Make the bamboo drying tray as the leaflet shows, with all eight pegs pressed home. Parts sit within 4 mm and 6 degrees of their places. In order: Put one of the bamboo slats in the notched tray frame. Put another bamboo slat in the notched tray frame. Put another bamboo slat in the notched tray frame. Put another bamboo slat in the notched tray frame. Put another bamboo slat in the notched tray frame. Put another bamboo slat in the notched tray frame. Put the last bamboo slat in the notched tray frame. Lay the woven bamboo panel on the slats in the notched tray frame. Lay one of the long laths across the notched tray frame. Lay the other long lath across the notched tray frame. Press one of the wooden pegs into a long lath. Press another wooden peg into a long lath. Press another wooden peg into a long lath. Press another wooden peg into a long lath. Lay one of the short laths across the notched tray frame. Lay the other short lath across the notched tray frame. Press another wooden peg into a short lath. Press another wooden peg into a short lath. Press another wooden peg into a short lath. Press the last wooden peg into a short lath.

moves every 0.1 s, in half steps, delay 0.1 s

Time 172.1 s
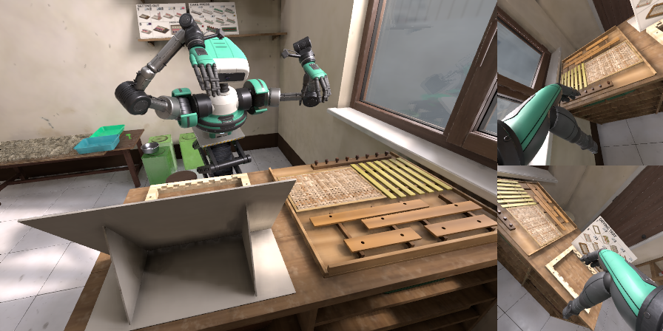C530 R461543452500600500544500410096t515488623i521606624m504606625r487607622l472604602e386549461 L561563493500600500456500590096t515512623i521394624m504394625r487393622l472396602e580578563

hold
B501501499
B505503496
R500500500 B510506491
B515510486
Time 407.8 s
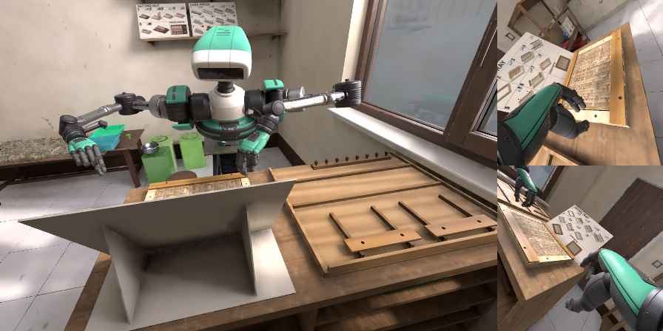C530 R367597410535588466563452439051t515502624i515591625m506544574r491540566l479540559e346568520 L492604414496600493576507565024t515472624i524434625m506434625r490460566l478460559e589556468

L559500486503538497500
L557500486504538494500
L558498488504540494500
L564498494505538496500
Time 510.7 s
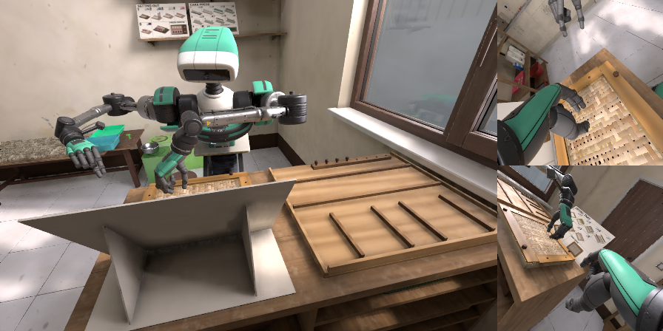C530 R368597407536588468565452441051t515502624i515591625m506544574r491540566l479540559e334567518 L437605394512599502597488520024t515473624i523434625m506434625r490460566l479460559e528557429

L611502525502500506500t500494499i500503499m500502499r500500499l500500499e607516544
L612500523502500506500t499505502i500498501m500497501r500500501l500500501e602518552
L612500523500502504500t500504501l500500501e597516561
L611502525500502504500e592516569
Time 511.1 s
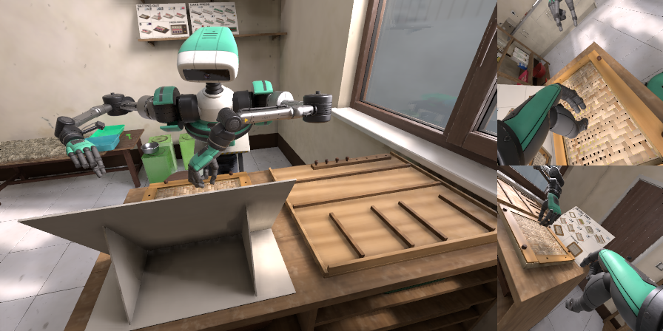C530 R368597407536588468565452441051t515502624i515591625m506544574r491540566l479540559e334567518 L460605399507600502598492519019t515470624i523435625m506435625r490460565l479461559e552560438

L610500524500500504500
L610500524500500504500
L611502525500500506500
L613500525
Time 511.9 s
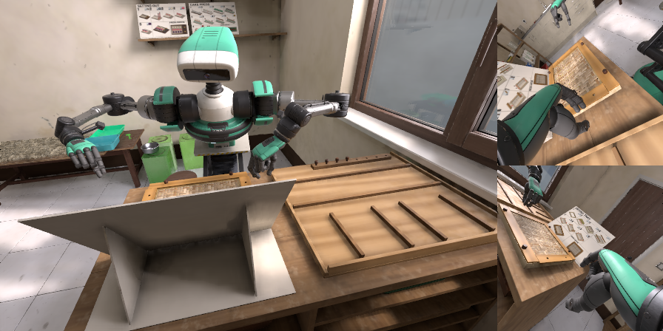C530 R368597407536588468565452441051t515502624i515591625m506544574r491540566l479540559e334567518 L506605410500600500598500520024t515473624i523434626m506434625r490460566l478461559e581567474

L604500547500496500500
L601500551502496499500
L602500552502496499500
L603500550502496499500e500502588
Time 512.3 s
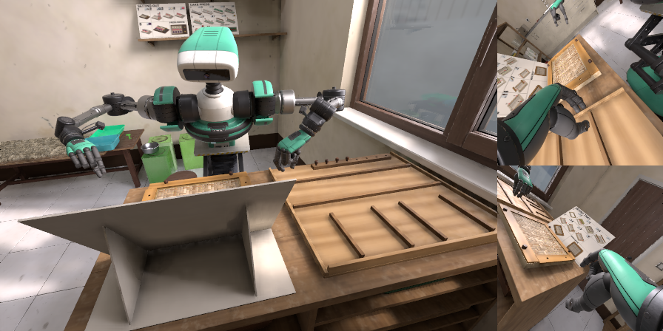C530 R368597407536588468565452441051t515502624i515591625m506544574r491540566l479540559e334567518 L527605420499600499597501522024t515473624i523434626m506434625r490460566l479461559e586568495

L605500549502496499500e495506579
L604500547502496499500e492510572
L602500548502494499500
L603500550
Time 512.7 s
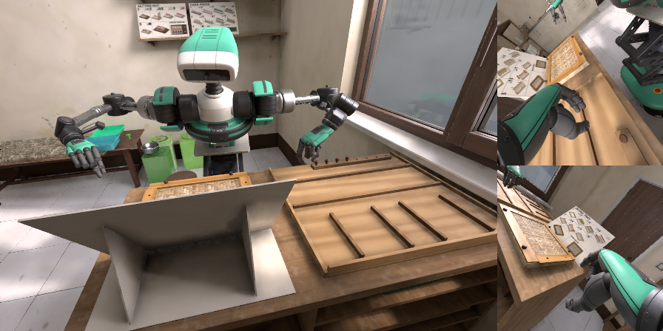C530 R368597407536588468565452441051t515502624i515591625m506544574r491540566l479540559e334567518 L549605430499600499597501526024t515473624i523434626m506434625r490460566l478461559e585569513

L605502549502496499500
L604500547502496499500
L602500548501496497500
L598500548501496497500e491506525
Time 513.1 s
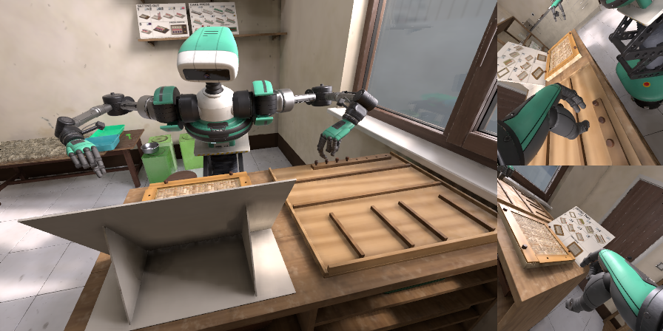C530 R368597407536588468565452441051t515502624i515591625m506544574r491540566l479540559e334567518 L570605441499600500596501529024t515473624i523434626m506434625r490460566l479461559e582569524

L593502545502496499500e493508516
L579508538502496499500
L562512527
L539518517499498498500
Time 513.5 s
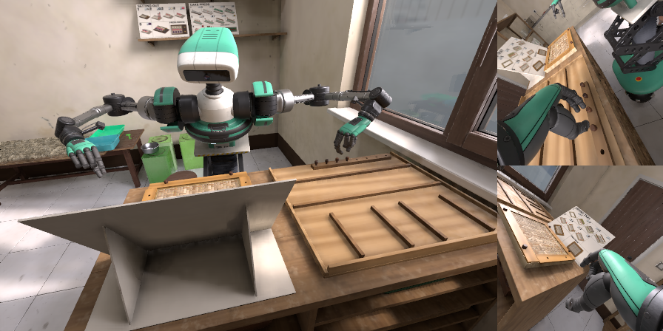C530 R368597407536588468565452441051t515502624i515591625m506544574r491540566l479540559e334568518 L588606449499600500595501532024t515473624i523434626m506434625r490460566l479461559e580570528

L516522509
L503514503
L500504500
hold
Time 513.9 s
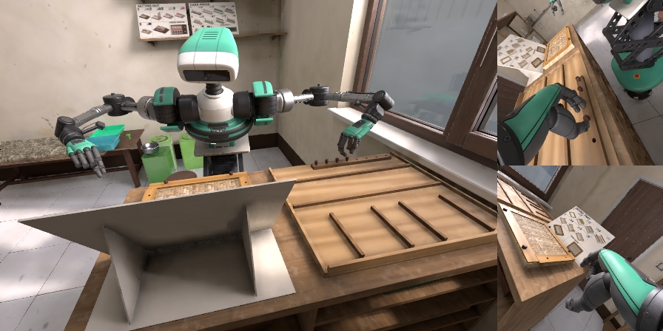C530 R368597407536588468565452441051t515502624i515591625m506544574r491540566l479540559e334568518 L591609451500600500595500532024t515473624i523434626m506434625r490460566l478461559e580570529

hold
L500500500
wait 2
L505512496
L509522494
L507522495
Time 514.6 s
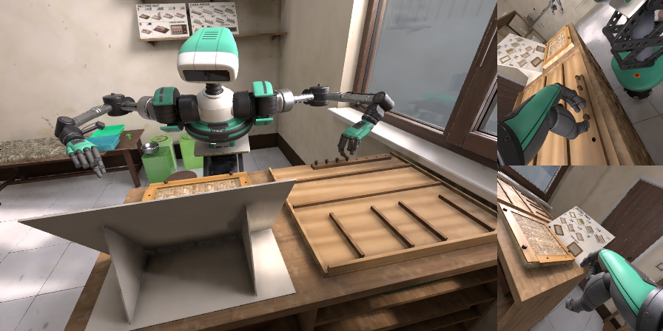C530 R368597407536588468565452441051t515502624i515591625m506544574r491540566l479540559e334568518 L592611450500600499595500533024t515473624i523434626m506434625r490460566l479461559e580570528

L502516499
L500510500
hold
hold
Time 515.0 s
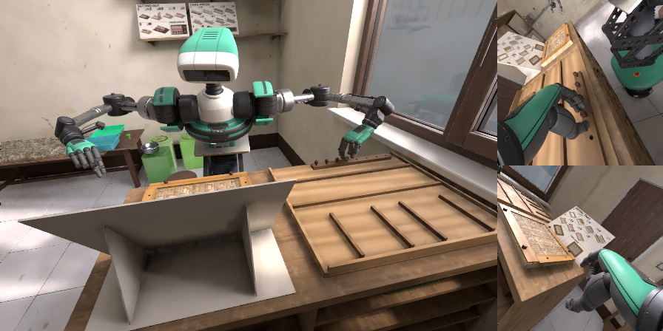C530 R368597407536588468565452441051t515502624i515591625m506544574r491540566l479540559e334568518 L593614450500600500595500533024t515473624i523434626m506434625r490460566l478461559e580570528

hold
Lt500494500i500506500m500505500
hold
Lt500494500i500506500m500505500
Lt500495500i500506500m500505500
Lt500496500i500506500m500505500
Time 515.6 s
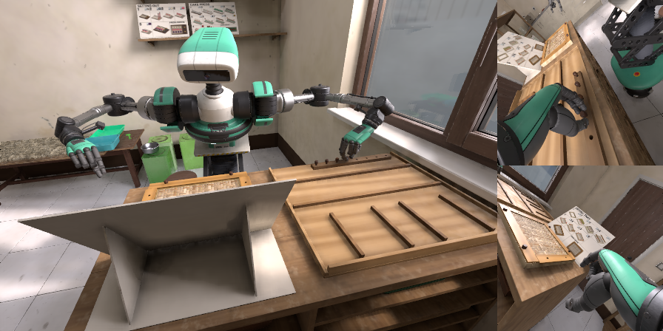C530 R368597407536588468565452441051t515502624i515591625m506544574r491540566l479540559e334568518 L593614450500600500595500532013t515467625i523440626m506439625r490460566l479461559e580570528

Lt500495500i500507500m500505500
Lt500497499i500503499m500501499
Lt500493497i499504498m500502498r500500499l500500499
L500498500t501488495i499505497m500504497r500500497l501500497
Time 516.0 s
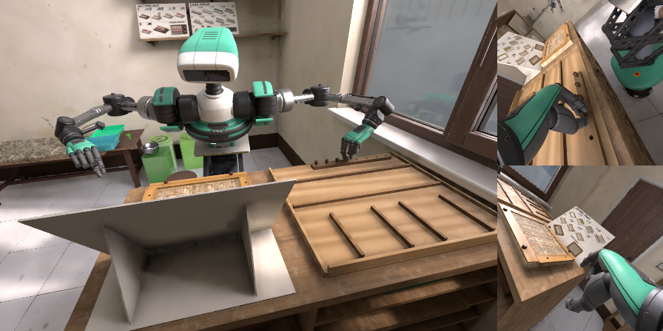C530 R368597407536588468565452441051t515502624i515591625m506544574r491540566l479540559e334568518 L593614450500600499595500532007t515465625i524444627m506442626r490460566l479461559e580570528

L500492500t502488496m500505498
L500482500i499506498r500500497l501499497
L500474500m500506498r500500497l501499498
L500466500t501490497l500500498
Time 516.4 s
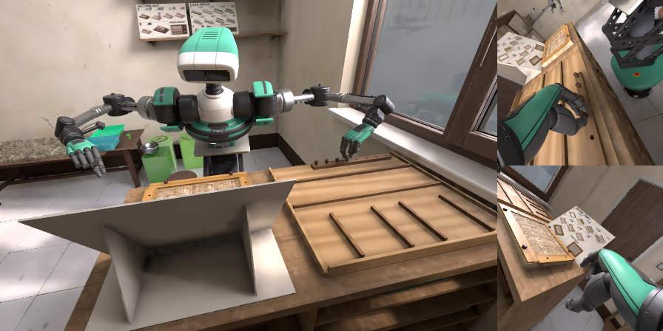C530 R368597407536588468565452441051t515502624i515591625m506544574r491540566l479540559e334568518 L593613450500600500595500532005t515463624i524444626m506442625r490460563l479461556e580570528

L498458501r500500497l500500498
L481456490502502499500
L447462475r500499497l500499498
L418474461501504502500
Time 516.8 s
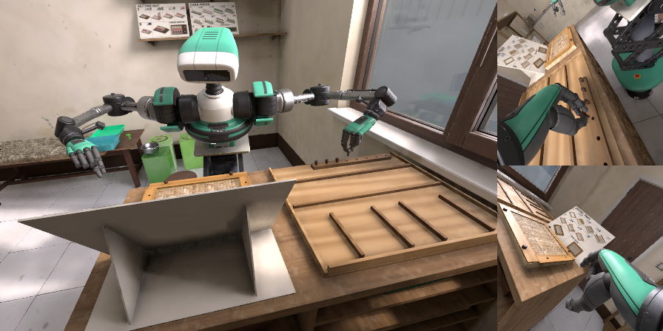C530 R368597407536588468565452441051t515502624i515591625m506544574r491540566l479540559e334568518 L591605449500600500595500532005t515464624i524444626m506442625r490460559l479460554e581569527

L403488454501504502500e507504484
L398498454500504500500r500499498l500499499e508506477
L398500452498506501500
L396502453
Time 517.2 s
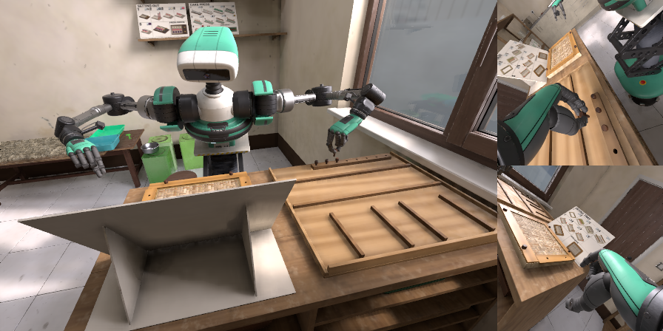C530 R368596407536588468565452441051t515502624i515591625m506544574r491540566l479540559e334567518 L572601440500600500596499529005t515464624i524444626m506442625r490459557l478459552e582569523

L395500451499504503500r499498499l500499499
L395500451500506500500
L396500453
L396498453498504501500
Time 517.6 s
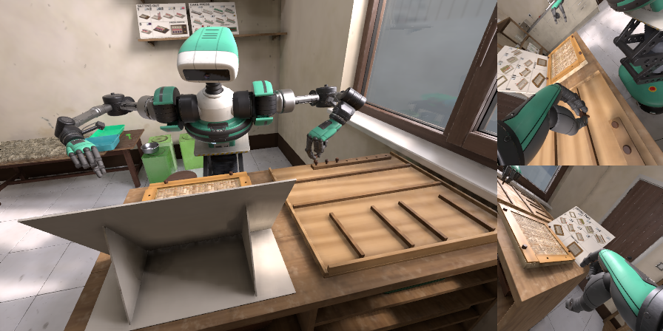C530 R368597407536588468565452441051t515502624i515591625m506544574r491540566l479540559e334567518 L550601430500600501597499525005t515464624i524444626m506442625r490457556l478458551e585568513

L397498450499504503500
L396498448499506503500
L396500448
L397500450498504501500e490492407
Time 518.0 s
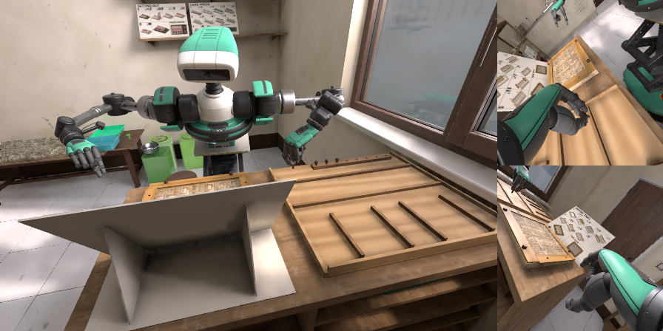C530 R368597407536588468565452441051t515502624i515591625m506544574r491540566l479540559e334567518 L528601420500600501598500522005t515464624i524444626m506442625r490457556l478458551e586568496

L398500452498504501500
L396500455
L395500455499496503500
L393500456497490503500
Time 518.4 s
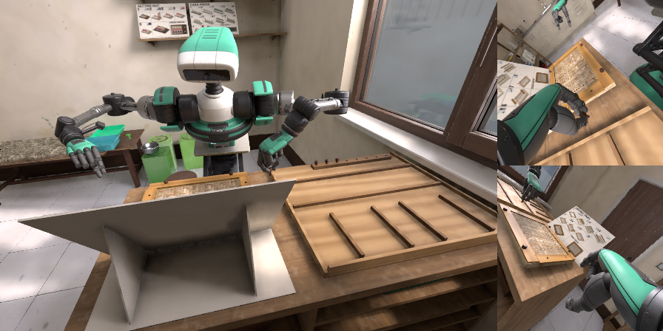C530 R368597407536588468565452441051t515502624i515591625m506544574r491540566l479540559e334567518 L507601410500600501598499519005t515464624i524445626m506442625r490457556l478458551e582566476

L393498456496486501500e455486417
L393498458496484501500t502490497e450484421
L393498458497482503500e446480427
L394500460499482503500
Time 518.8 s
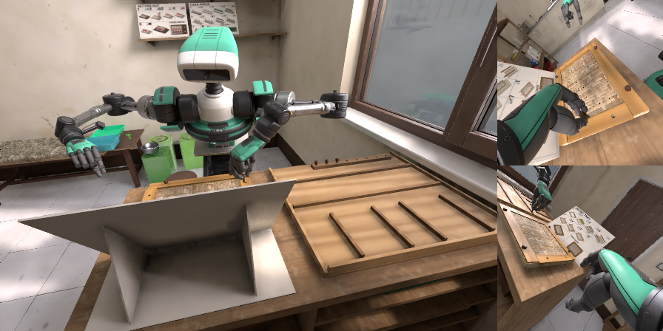C530 R368597407536588468565452441051t515502624i515591625m506544574r491540566l479540559e334567518 L484601401500600500596500528005t516464624i524445626m506442625r490457556l478458551e572564458

L394500460499482503500
L392500459497482503500
L391500457496482501500e416482438
L391500457496482501500e410478445
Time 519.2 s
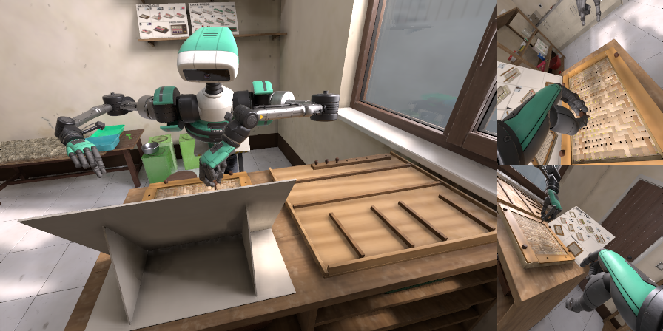C530 R368597407536588468565452441051t515502624i515591625m506544574r491540566l479540559e334567518 L462601393498600500592502539005t516464624i524445626m506443625r490457556l478458551e558561442

L393500458497482503500e408484452
L394500460497484503500e405484460
L393500458496484501500
L393498458496482501500
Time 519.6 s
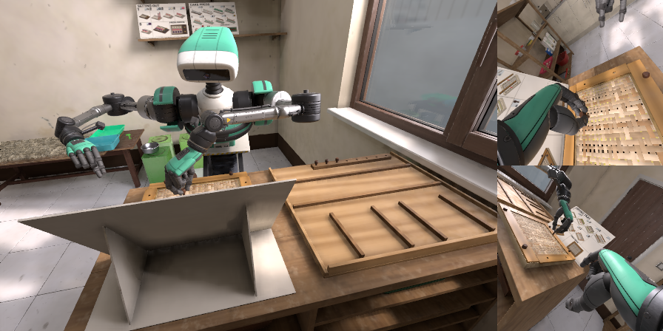C530 R368597407536588468565452441051t515502624i515591625m506544574r491540566l479540559e334567518 L439601384497600500587503550005t516464624i524445626m506443625r490457556l478458551e538557432

L396502459497482503500
L409508465497486503500
L429518472498488501500e421504496
L456526481498492501500
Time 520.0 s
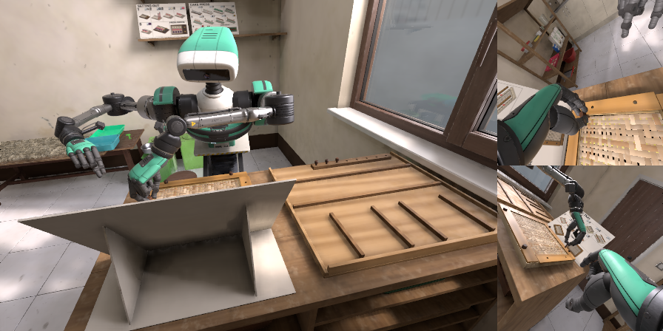C530 R368597407536588468565452441051t515502624i515591625m506544574r491540566l479540559e334567518 L417602376496600498581504559005t516464624i524445626m506443625r490457556l478458551e516557427

L481528490
L496522495
L500510500
L500502500
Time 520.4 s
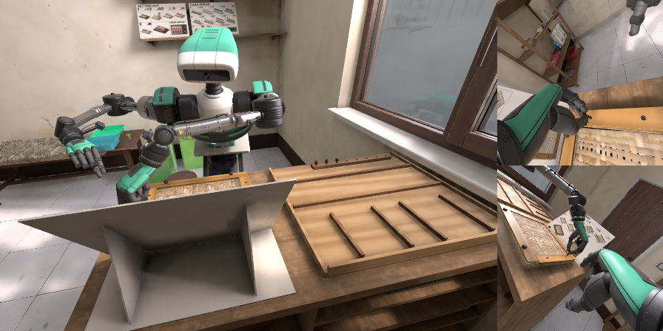C530 R368597407536588468565452441051t515502624i515591625m506544574r491540566l479540559e334567518 L411607374496600498578504562005t517464624i524445626m506443625r490457556l478458551e509559427

hold
hold
hold
L500500500499500496500
L498502501498498494500e489504500
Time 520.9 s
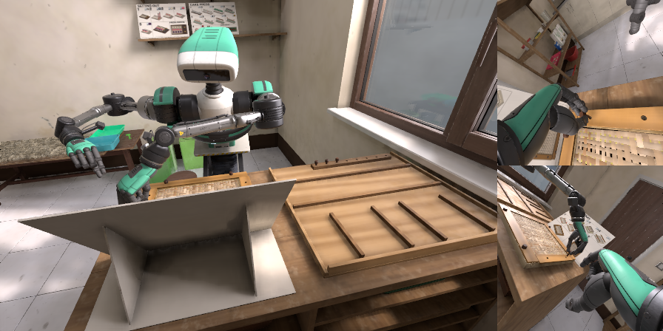C530 R368597407536588468565452441051t515502624i515591625m506544574r491540566l479540559e334567518 L411607374496600497578505562005t517464624i524445626m506443625r490457556l478458551e509559427

L496502501500500494500t500490497i498506498m500506497e487510501
L498502501500500494500e489510500
L500504500
hold
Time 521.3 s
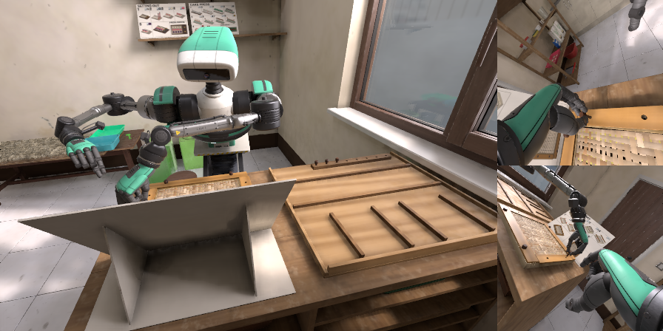C530 R368597407536588468565452441051t515502624i515591625m506544574r491540566l479540559e334567518 L411608374501600497578501562005t516464624i524445626m507443625r490457556l478458551e507560427

L500500500
hold
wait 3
L499500503
L499502503
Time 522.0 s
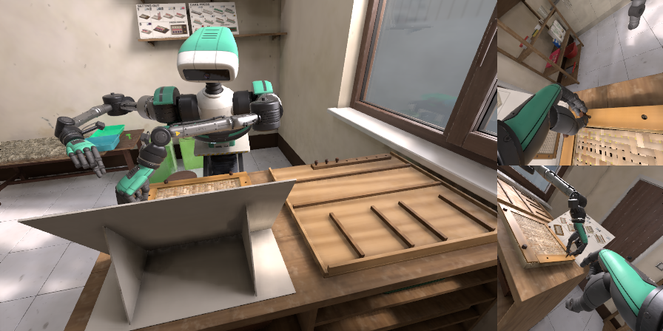C530 R368597407536588468565452441051t515502624i515591625m506544574r491540566l479540559e334567518 L411608374501600497578501562005t516464624i524445626m507443625r490457556l478458551e507560427

L499504503
L500506500
L500506500
L500506500
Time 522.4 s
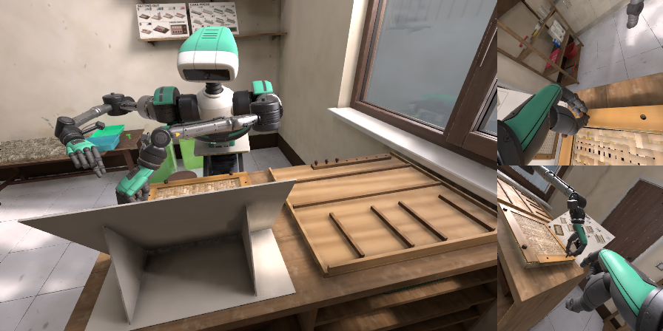C530 R368597407536588468565452441051t515502624i515591625m506544574r491540566l479540559e334567518 L411609374501600497578501562005t516464624i524445626m507443625r490457556l478458551e506561427

hold
Lt499490497
hold
hold
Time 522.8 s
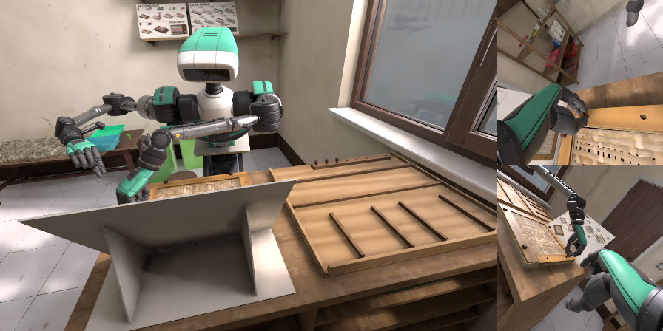C530 R368597407536588468565452441051t515502624i515591625m506544574r491540566l479540559e334567518 L411610374501600497578501562005t516464624i524445626m507443625r490457556l478458551e506561427

L501504502
L500508500
L500510500
L500510500
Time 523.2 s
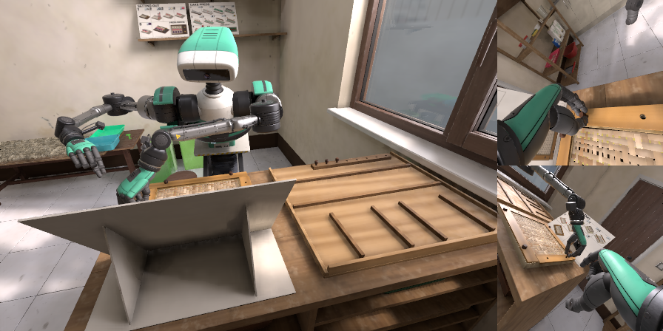C530 R368597407536588468565452441051t515502624i515591625m506544574r491540566l479540559e334567518 L411611374501600496578502562005t516464624i524445626m507443625r490457556l478458551e506562427

hold
hold
hold
hold
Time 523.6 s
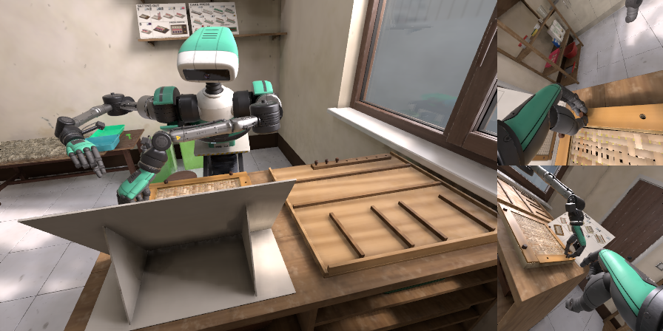C530 R368597407536588468565452441051t515502624i515591625m506544574r491540566l479540559e334567518 L411612374501600496578502562005t516464624i524445626m507443625r490457556l478458551e506562427

Lt500492498i499503499m499504499
Lt500497499i500501499m500501499
Lt500501500i500499500m500499500
Li500499500
Lt500502500i500498500m500498500
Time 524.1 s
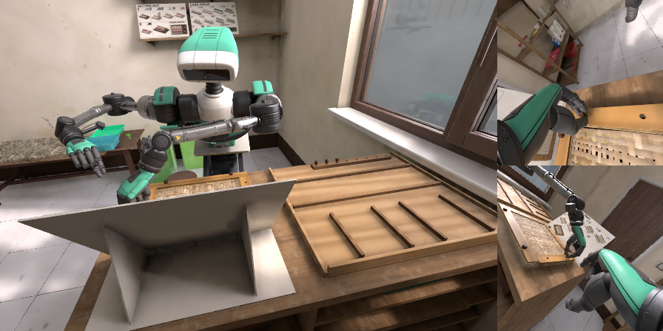C530 R368597407536588468565452441051t515502624i515591625m506544574r491540566l479540559e334567518 L411612374501600496578502562007t516465624i524444625m506442625r490457556l478458551e506562427

Lt500502500i500498500m500498500
Lt500506500i500493500m500494500r500501501l500501501
Lt500506500i500491500m500493500r500501502l501502505
Lr500502506l500501503
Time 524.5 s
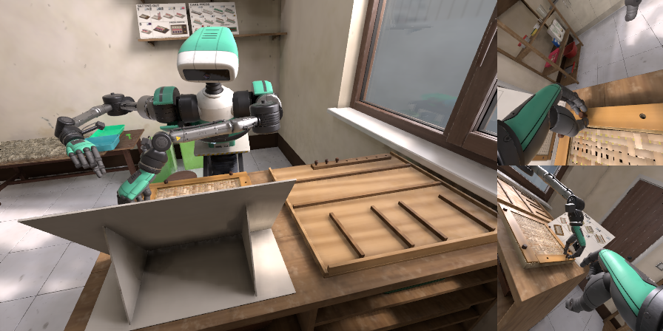C530 R368597407536588468565452441051t515502624i515591625m506544574r491540566l479540559e334567518 L411612374501600497578501562014t516468624i524441626m506439625r490457556l478458551e506562427

Lr500501504l501502505
Lr501503504l500500503
L500494500r500501505
L501486502l500500502
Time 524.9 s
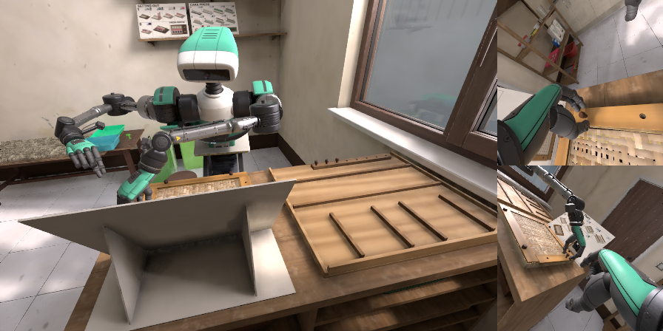C530 R368597407536588468565452441051t515502624i515591625m506544574r491540566l479540559e334567518 L411612374501600497578501562024t515473624i524434626m506433625r490460561l478460556e506562427

L504474500504500500500r500499503
L511470500507500502500
L520478503l501500501
L528494506
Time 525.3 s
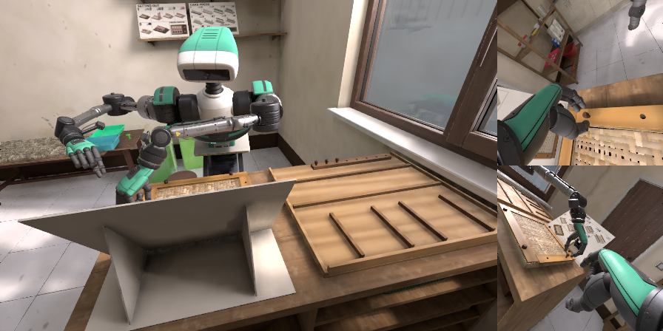C530 R368597407536588468565452441051t515502624i515591625m506544574r491540566l479540559e334567518 L412608374500600499578500562024t515473624i524434626m506433625r490460566l478460558e507561427

L521512505l501501501
L510524503
L501526502
L500524500
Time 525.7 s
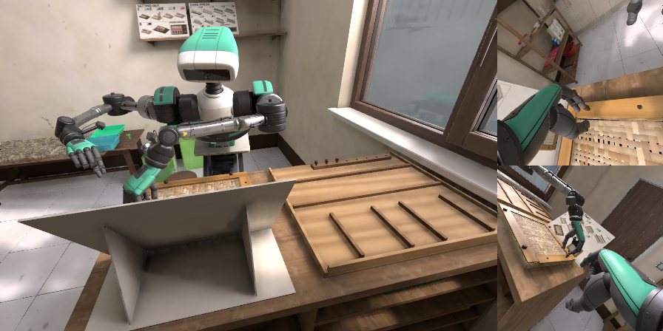C530 R368597407536588468565452441051t515502624i515591625m506544574r491540566l479540559e334567518 L416609375500600499578501562024t515473624i524434625m506433625r490460566l479461559e512562427

L502524499
L502524499
L503522501
Le498498501
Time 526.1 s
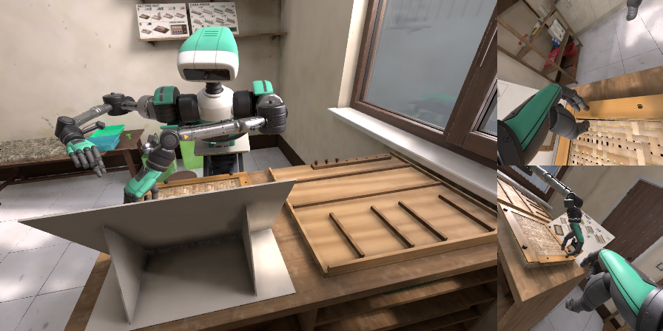C530 R368597407536588468565452441051t515502624i515591625m506544574r491540566l479540559e334567518 L415611375499600499578502562024t515473624i524434625m506433625r490460566l479461560e512563426

L503514501
Li500499501
L503512501
R499500498 L502504499
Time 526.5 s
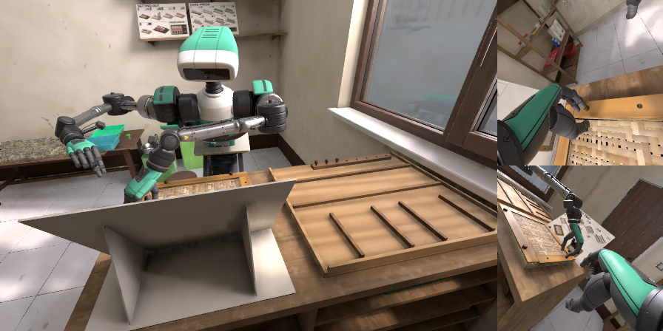C530 R368597407536588468565452441051t515502624i515591625m506544574r491540566l479540559e334567518 L415611375499600499578502562024t515473624i524434625m506433625r490460566l479461560e512562427

L503492501
L507476502
L517464506500502500500
L547468516500508500500
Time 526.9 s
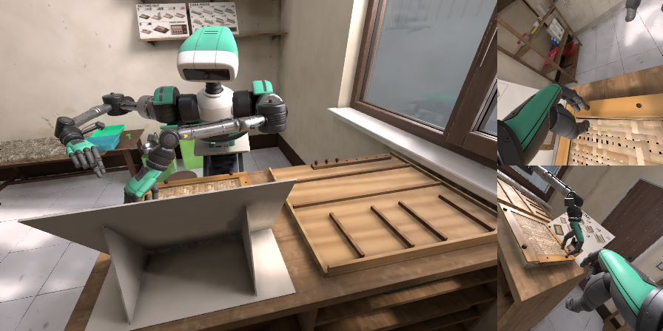C530 R368597407536588468565452441051t515502624i515591625m506544574r491540566l479540559e334567518 L416609375500600500578500562025t515473624i524433626m506433625r490460566l479461560e512561427

L576480528500512500500e585492508
L595492534502516499500e600496515
L603498537502516499500e606504523
L604500541502518499500e605510532
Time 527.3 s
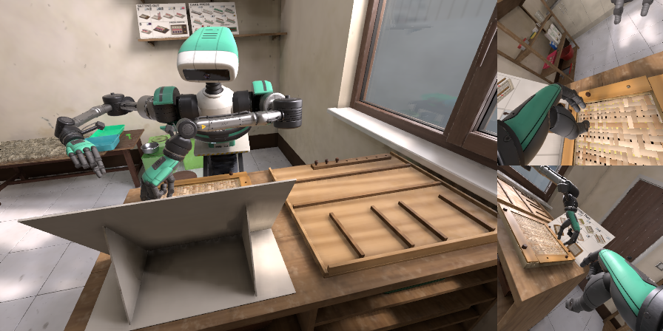C530 R368597407536588468565452441051t515502624i515591625m506544574r491540566l479540559e334567518 L430605380500600499583501556025t515473624i524433626m506433625r490460566l479461560e528560428

L605502543502518499500e601512540
L604502541502518499500
L606500540502516499500
L606500540502516499500
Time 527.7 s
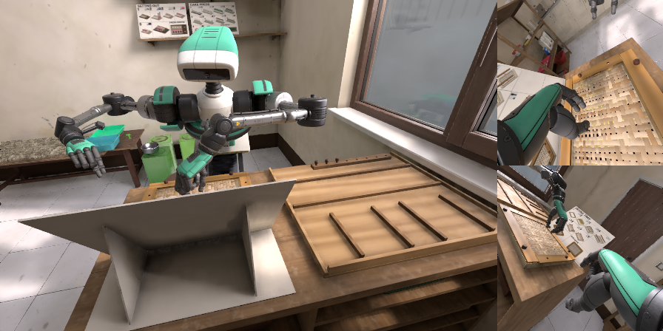C530 R368597407536588468565452441051t515502624i515591625m506544574r491540566l479540559e334567518 L451605389500600499589501545025t515473624i524433626m506433625r490460566l479461560e549562436

L607500542502518499500
L606500540502518499500e574510570
L607502538502518499500e568508574
L604500536502518499500e560510575
